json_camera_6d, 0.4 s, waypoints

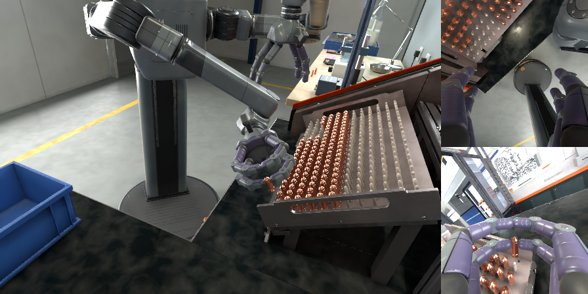R 98 68 615, 1 54 -84, -90 37 22, 0, tips 22 -10 155, 22 7 155, -22 15 155, -22 -15 156. L 195 -231 925, -7 85 51, -93 13 -33, 151, tips 22 88 176, 22 -88 176, -22 -88 176, -22 88 176. Camera 546, 7 -86 -51
{"right": {"position": [0.098, 0.068, 0.615], "rotation": [-0.428, -0.757, -0.493, -0.904, 0.366, 0.222], "gripper": 0.000, "thumb": [0.022, -0.010, 0.155], "index": [0.022, 0.007, 0.155], "middle": [-0.022, 0.015, 0.155], "ring": [-0.022, -0.015, 0.156]}, "left": {"position": [0.195, -0.231, 0.925], "rotation": [0.350, 0.503, -0.790, -0.934, 0.127, -0.333], "gripper": 0.151, "thumb": [0.022, 0.088, 0.176], "index": [0.022, -0.088, 0.176], "middle": [-0.022, -0.088, 0.176], "ring": [-0.022, 0.088, 0.176]}}

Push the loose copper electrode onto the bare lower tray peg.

{"right": {"position": [0.108, 0.069, 0.623], "rotation": [-0.390, -0.805, -0.447, -0.918, 0.374, 0.128], "gripper": 0.001, "thumb": [0.022, -0.008, 0.155], "index": [0.022, 0.005, 0.154], "middle": [-0.022, 0.012, 0.155], "ring": [-0.022, -0.012, 0.155]}, "left": {"position": [0.194, -0.232, 0.925], "rotation": [0.350, 0.503, -0.790, -0.934, 0.127, -0.333], "gripper": 0.151, "thumb": [0.022, 0.088, 0.176], "index": [0.022, -0.088, 0.176], "middle": [-0.022, -0.088, 0.176], "ring": [-0.022, 0.088, 0.176]}}
